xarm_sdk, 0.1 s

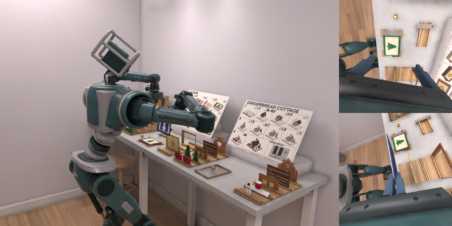R 353 -74 202, -5 62 -79, 99 -6 -12, 5. L 422 178 225, 0 0 -100, 97 -25 0, 110. Base. Camera -619 -1310 574, 61 77 -20, 79 -61 3
right.set_servo_cartesian([353.2, -73.8, 201.5, -171.6, -37.4, 81.3])
right.set_gripper_position(36)
left.set_servo_cartesian([422.1, 177.5, 225.0, 179.9, -0.2, 75.6])
left.set_gripper_position(850)
base.move(0.0, 0.0, 0.0)

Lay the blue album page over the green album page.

right.set_servo_cartesian([359.0, -67.3, 204.3, -161.5, -37.0, 74.6])
right.set_gripper_position(0)
left.set_servo_cartesian([422.3, 177.5, 224.9, 179.9, -0.2, 75.6])
base.move(-0.1, -0.2, 0.0)
